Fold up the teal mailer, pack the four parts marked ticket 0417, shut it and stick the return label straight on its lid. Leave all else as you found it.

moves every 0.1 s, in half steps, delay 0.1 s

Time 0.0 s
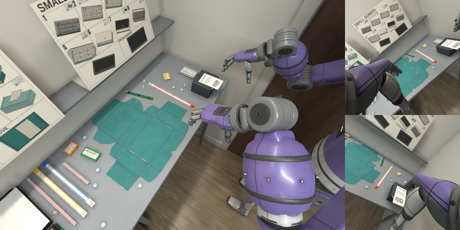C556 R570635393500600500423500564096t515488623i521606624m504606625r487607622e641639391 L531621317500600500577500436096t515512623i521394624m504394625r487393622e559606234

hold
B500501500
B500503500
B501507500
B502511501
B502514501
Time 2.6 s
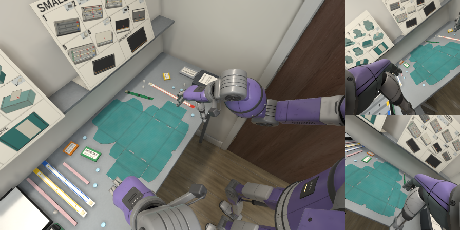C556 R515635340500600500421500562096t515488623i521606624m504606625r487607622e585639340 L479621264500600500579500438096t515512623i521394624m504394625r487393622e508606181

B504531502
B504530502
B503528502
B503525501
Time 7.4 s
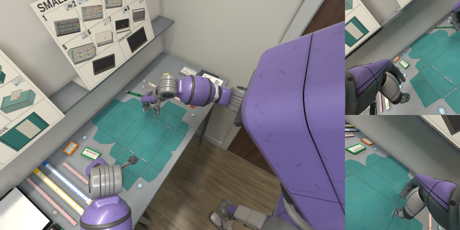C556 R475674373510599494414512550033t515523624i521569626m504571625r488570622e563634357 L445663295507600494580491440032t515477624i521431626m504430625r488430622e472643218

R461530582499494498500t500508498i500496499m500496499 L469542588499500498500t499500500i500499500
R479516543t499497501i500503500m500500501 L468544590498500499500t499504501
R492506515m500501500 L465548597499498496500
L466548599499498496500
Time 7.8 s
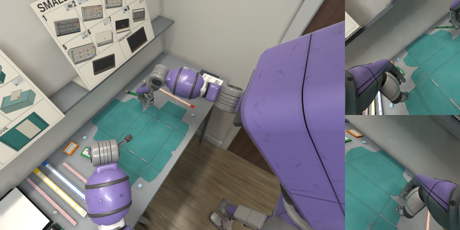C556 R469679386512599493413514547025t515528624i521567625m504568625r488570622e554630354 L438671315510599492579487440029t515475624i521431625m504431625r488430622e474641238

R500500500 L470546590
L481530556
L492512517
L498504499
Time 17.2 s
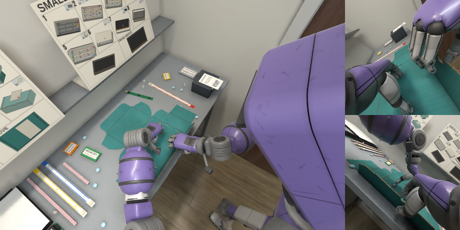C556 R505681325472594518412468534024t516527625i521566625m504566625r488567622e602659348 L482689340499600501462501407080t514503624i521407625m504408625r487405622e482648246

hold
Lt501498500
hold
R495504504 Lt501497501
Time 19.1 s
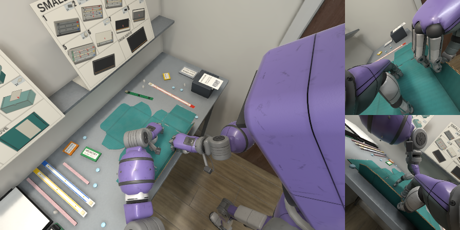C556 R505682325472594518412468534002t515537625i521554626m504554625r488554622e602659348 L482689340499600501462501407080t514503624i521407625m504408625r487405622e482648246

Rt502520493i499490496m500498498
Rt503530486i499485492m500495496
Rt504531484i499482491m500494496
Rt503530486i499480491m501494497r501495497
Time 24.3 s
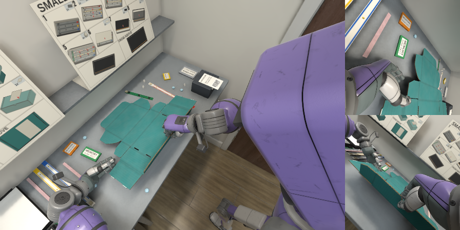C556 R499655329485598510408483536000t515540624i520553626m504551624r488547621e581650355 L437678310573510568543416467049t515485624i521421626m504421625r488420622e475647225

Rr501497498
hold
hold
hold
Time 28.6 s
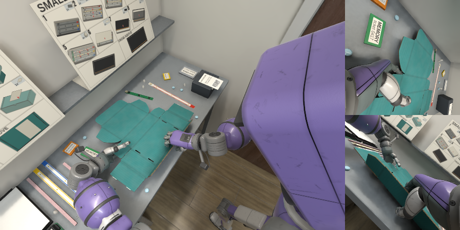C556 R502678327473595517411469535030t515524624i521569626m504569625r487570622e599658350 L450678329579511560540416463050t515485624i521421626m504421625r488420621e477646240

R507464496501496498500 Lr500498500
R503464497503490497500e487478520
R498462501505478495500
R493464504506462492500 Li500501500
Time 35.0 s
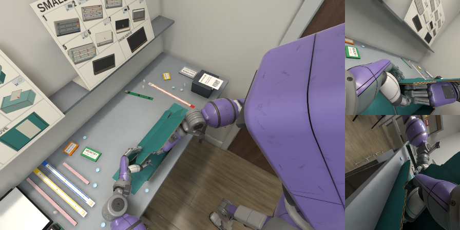C556 R486689333452583527440492420051t509516623i518580625m504584625r487585622e593646360 L471677316568538563567502426050t515486624i521421625m504419625r489411621e497667208

L462484526485492485500m500501500r499517499
L451492526r499515499
L448506523
L451514518498500499500r499504500
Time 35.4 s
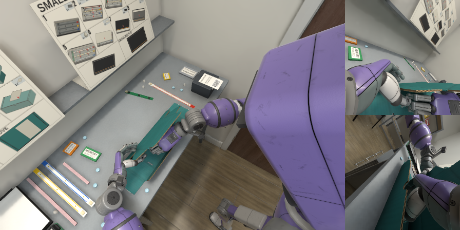C556 R486689333452583527440492420051t508516623i518580625m504584625r487585622e593646360 L463674321568537563570492429050t515486624i521421625m504421625r488428621e491664215

L448518509
L446514495t500501500i500499500r500499500
L456516485490494509500t500506500i500494500m500494500r500491501
L476522482477488523500t500509500i500491500m500491500r500487501
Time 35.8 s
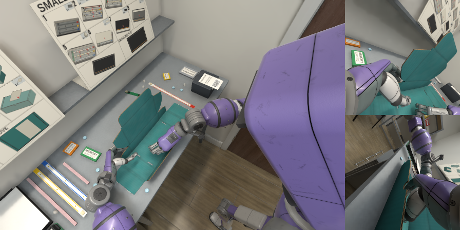C556 R486689333452583527440492420051t508516623i518580625m504584625r487585622e593646360 L453677321568538562570491429050t515486624i521420625m504421625r487429621e487661219

L493524481470484532500r500486501
L496526480469484536500i500496500r500489500
L497526482469484536500
L496526485468484534500
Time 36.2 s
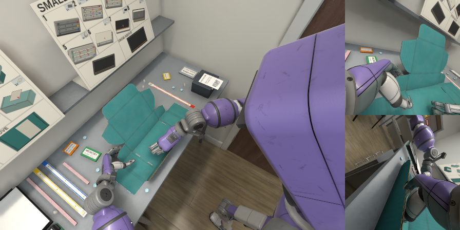C556 R486689333452583527440492420051t508516623i518580625m504584625r487585622e593646360 L451683316549565558579495439067t515494625i521412626m504412625r487413622e486660210

L495520489476488526500
L496512495489494512500
hold
hold
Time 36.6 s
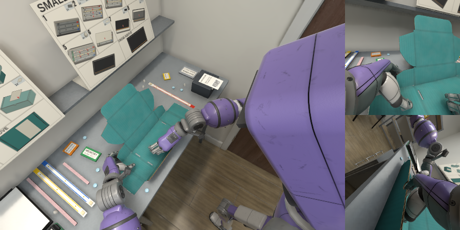C556 R486689333452583527440492420051t508516623i518580625m504584625r487585622e593646360 L450686314534579552584500445068t515494624i521412626m504412625r488411622e487660209

L500504500498502501500
L523494493489502505500
L547484489481500512500
L559476502479500514500
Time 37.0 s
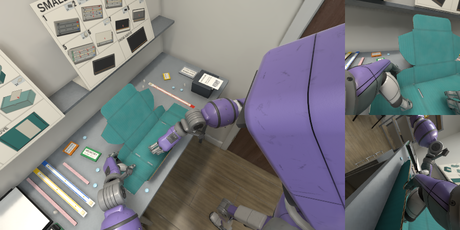C556 R486689333452583527440492420051t508516623i518580625m504584625r487585622e593646360 L453685312531582547583500445068t515494624i521411625m504412625r487411622e487660207

L560478520481500512500i500501500
L548488543487500506500
L532498547t500497500i501500500m500503500r500503500
L523498500t500491500i501499500m500508500r500508500e502500493
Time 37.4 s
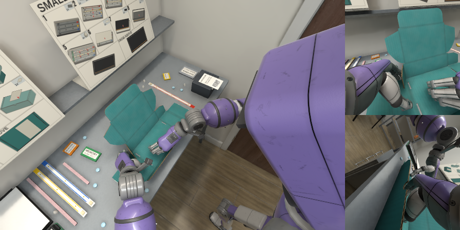C556 R486689333452583527440492420051t508516623i518580625m504584625r487585622e593646360 L464682316525589538584500446068t515495624i520411625m504412625r487411622e488662215

L516492439t500488500m500512500r500512500e501490431
L497492403t500489500m500512500r500512500
L485500402t500490500m500512500r500512500
L504508412t500491500m500505500r500505500
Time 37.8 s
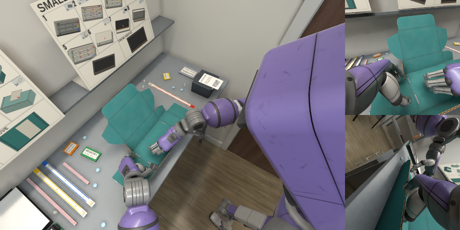C556 R486689333452583527440492420051t508516623i518580625m504584625r487585622e593646360 L466680303524589538584500445050t515483625i521411625m504424625r487424622e489658197

L537516433t500492500m500506500r500505500
L552528487t500497500m500504500r500504500
L544534544i500501500m500501500r500501500
L510514564t500494498i500506500m500502499r500497500
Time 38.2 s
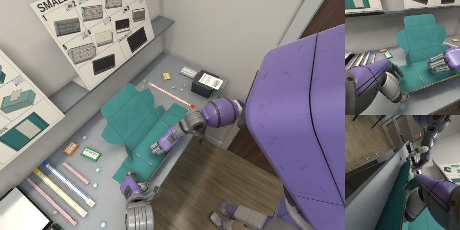C556 R486689333452583527440492420051t508516623i518580625m504584625r487585622e593646360 L474684294525589538584500445039t515475625i521411625m504432626r487431622e494660191

L478488560t500499500i500502500m500501500r500501500
L472476562t500501500i500507500
L488480568i500510500
L516492564i500512500
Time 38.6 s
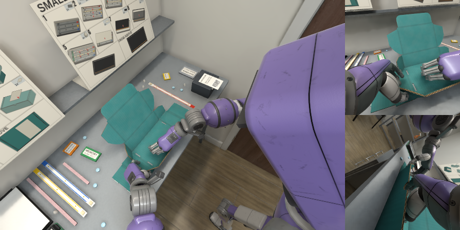C556 R486689333452583527440492420051t508516623i518580625m504584625r487585622e593646360 L472682307525589538583500445036t513475624i521416625m504433625r487431622e491663206

L532502547i500512500
L507502502t502495499i500502499m500501499
L471494458t504483496i499506499m500505498e486482452
L464482431t505474491i499510497m500508497e482470428
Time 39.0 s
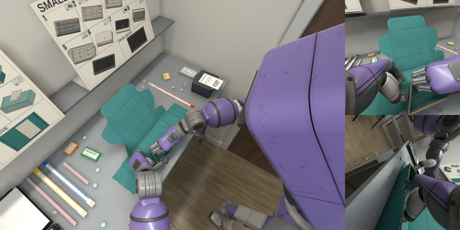C556 R486689333452583527440492420051t508516623i518581625m504583625r487585622e593646360 L474681312525589538583500445027t514473624i521427625m504433625r487432622e491663207

L472468425t503475491i499512497e484466423
L482454437t501488496i500508498m500503499
L484444451499498498500t498524507i501494502m500490502r500497500
L484454465496484485500t498532508i501486503m500484503r500492500
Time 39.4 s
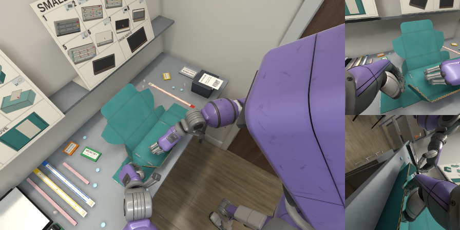C556 R486689333452583527440492420051t508516623i518580625m504584625r487585622e593646360 L469673297525589538584500445000t517449616i520438622m504440623r487432622e487656194

L484472480494468471500t498530506m500485502r500492500
L484482488491460463500r500494500
L484484488489460462500
L482484487490460463500
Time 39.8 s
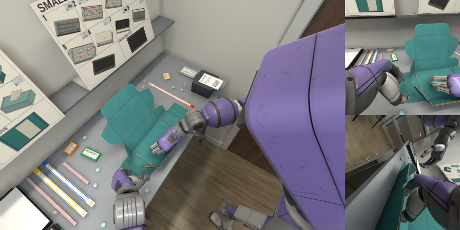C556 R486689333452583527440492420051t508516623i518580625m504584625r487585622e593646360 L467666292534585541592480466042t515481624i521424625m504424625r487424622e485655198

L480486487491460463500
L479490483491460463500
L479494483491462463500e481484512
L477500484490462463500e474468495
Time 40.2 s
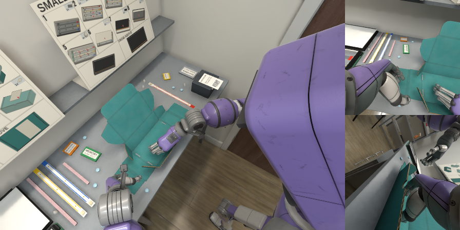C556 R486689333452583527440492420051t508516623i518580625m504584625r487585622e593646360 L464662289543577548588453495044t514483624i521424625m504424625r487423622e482653203

L472504483490460465500e473462487
L472510483490460463500e477462484
L473518485491460463500e479466483
L471520487491460463500e484474488
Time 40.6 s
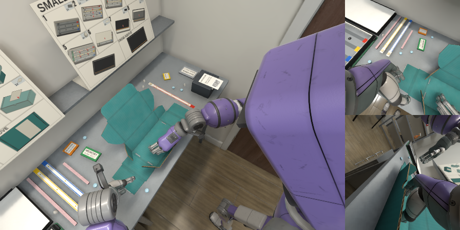C556 R486689333452583527440492420051t508516623i518580625m504584625r487585622e593646360 L459663285548568556570432523044t514483624i521424625m504424625r487423622e477646200

L471524487491460463500e488478493
L471524487492460465500e490482495
L473524487491462467500e496492499
L483516492494476479500
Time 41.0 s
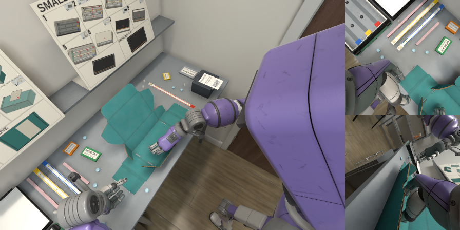C556 R486689333452583527440492420051t508516623i518580625m504584625r487585622e593646360 L454667282546559566540419544044t514483624i521424625m504424625r487423622e475642199

hold
L497504503
hold
R502530508500506494500t507499501i503494501m500494500r500487500
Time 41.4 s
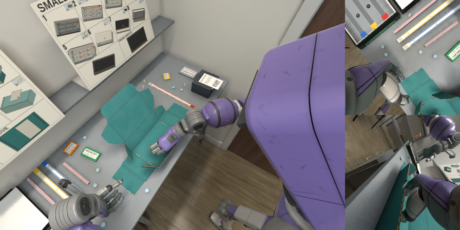C556 R486689333452583527440492420051t508516623i518580625m504584625r487585622e593646360 L452668282545557568532418548044t514483624i521424625m504424625r487423622e475642199

R502514506492520494500t507509500i503489500m500491499
R502494506484536494500t508520497i502483498m500489498
R503478503480546495500t508529494i501477496m500489498
R504462499479548500500t507526492i500482495m500489498r500498500
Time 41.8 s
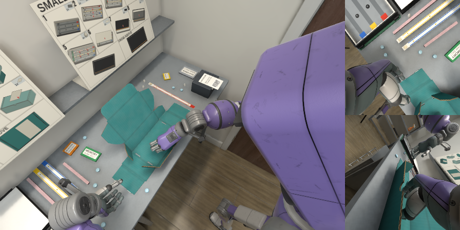C556 R487687334460587528425486436021t515533621i521565623m504572624r487572622e595650357 L452669282545557568532418548044t514483624i521424625m504424625r487423622e475643199

R506454498479548500500t503517494i500489497m500490498 L501500498
R506454498479548500500t499481506i500511504m500502502
R510456497480546502500i500513504
R513458496480544502500i500512503
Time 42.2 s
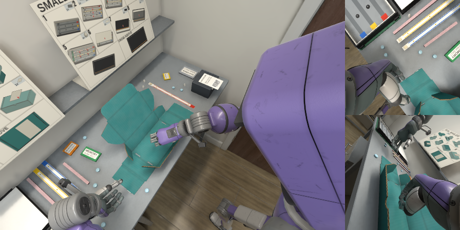C556 R489678333469591526408478468021t516531623i521566625m504569625r487571622e595656352 L452668282545557568532418548044t514483624i521424625m504424625r487423622e475642199

R515460496480544502500
R517462493480544502500t500498500
R521464492480546502500
R524472489480546502500
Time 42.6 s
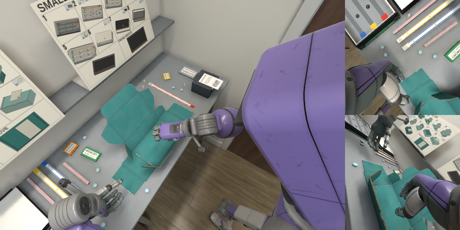C556 R493669332475595521404474504032t515524624i521570625m504571625r487571622e592661347 L452669282545557568532418548044t514483624i521424625m504424625r487423622e475642199

R527490486480544502500
R530508481479542500500e496528464
R531520479485530500500
R526528482494516500500
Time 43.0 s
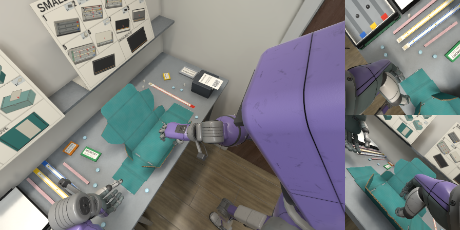C556 R499669328479597514410475535032t515524624i521570625m504571625r487571622e592667339 L452669282545557568532418548044t514483624i521424625m504424625r487423622e475642199

R514538492
R500544500
R495550504
R495546504
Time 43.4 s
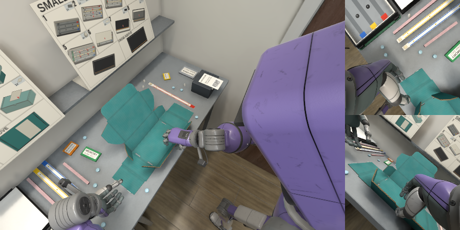C556 R501678327479597514410476537032t515524624i521570625m504571625r487571622e597669336 L452669282545557568532418548044t514483624i521424625m504424625r487423622e475642199

R497530503
hold
R500502500
hold
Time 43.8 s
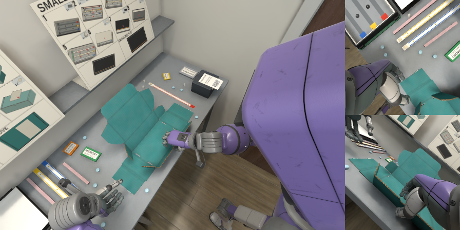C556 R500682328480597514410476537032t515524624i521570625m504571625r487571622e598669336 L452669282545557568532418548044t514483624i521424625m504424625r487423622e475642199

Rt500503500i500498500m500497500r500497500
Rt500505500i500496500m500495500r500494500
Rt500505500m500495500
Rt500505500i500496500m500495500r500494500
Rt500504500i500496500m500495500r500494500
Rt500504500i500496500m500495500r500494500
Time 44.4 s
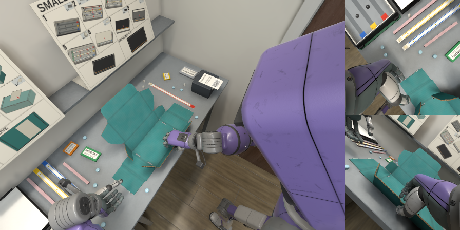C556 R500682328480597514410476537021t515529624i521566625m504564625r487564622e598669336 L452669282545557568532418548044t514483624i521424625m504424625r487423622e475642199

Rt500504500i500496500m500495500r500494500
Rt500504500i500496500m500495500r500494500
Rt500504500i500496500m500495500r500494500
Rt500504500i500496500m500495500r500494500
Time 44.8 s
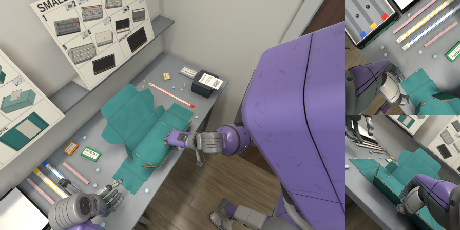C556 R500682328480597514410476537011t515534624i521561625m504558625r487556622e598669336 L452669282545557568532418548044t514483624i521424625m504424625r487423622e475642199

Rt500505500i500496500m500495500
Rt500505500i500496500m500495500
Rt500505500i500495500m500496500
Rt500501500i500495500
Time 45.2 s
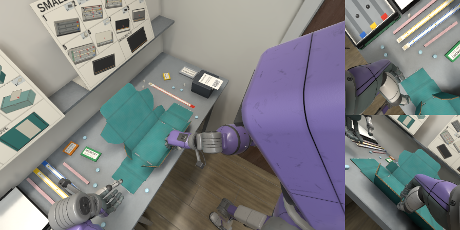C556 R500682328480597514410476537002t515538625i521556625m504553626r487552622e598669336 L452669282545557568532418548044t514483624i521424625m504424625r487423622e475642199

Rt500503499i500499500r500498500
Rt501514495i500494497m500496497r500497500
Rt502526489i499489494m500493496
Rt504533484i499484492m501491495
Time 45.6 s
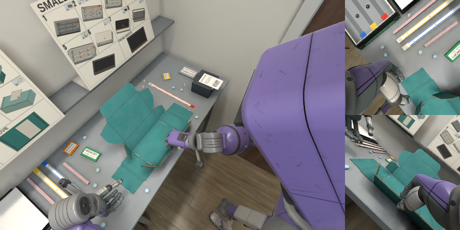C556 R500682328479597514410476537000t516539625i521554625m504552626r487549622e598669336 L452669282545557568532418548044t514483624i521424625m504424625r487423622e475642199

Rt503531485
Rm501490495r501495497
Ri499483493
R498496501499500498500 L500504500
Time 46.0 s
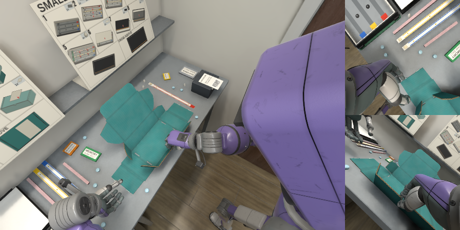C556 R500682328479597514410476537000t516541624i521554625m504552625r487548622e598669336 L452669282545557568532418548044t514483624i521424625m504424625r487423622e475642199

R491480505493502491500 L496526501
R484462509490502486500 L495550504
R479454512489500482500 L498562507
R475454513488500481500 L502558508
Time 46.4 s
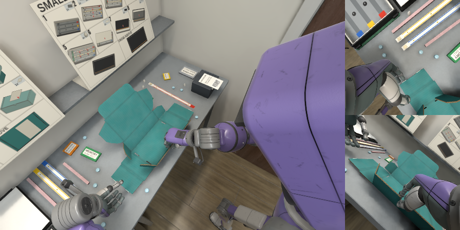C556 R498677329486599509409484539000t518540625i525554625m504550625r487547621e589667338 L451676282545557568532418548044t514483624i521424625m504424625r487423622e477645199

R471456516488500481500 L504536505
R471460516489500482500 L502512501
R482476509493500490500t500530485i495483492m501492496r501498499
L500500500
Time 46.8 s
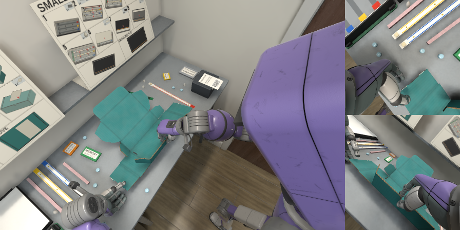C556 R493668332499600501408499540000t518540625i525554625m504550625r487547621e575662340 L452682283545557568532418548044t514483624i521424625m504424625r487423622e478647200

R500500500
Rt498531484i491483491
L501500504
L511500518
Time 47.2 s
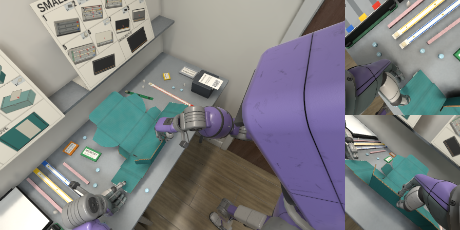C556 R493668332500600501408500539000t518540625i526553625m505551625r488549621e575662340 L452682283545557568532418548044t514483624i521424625m504424625r487423622e478647200

L523500531
L527500538
R502504499 L526500538
R510518493502502506500e525508501 L515500525
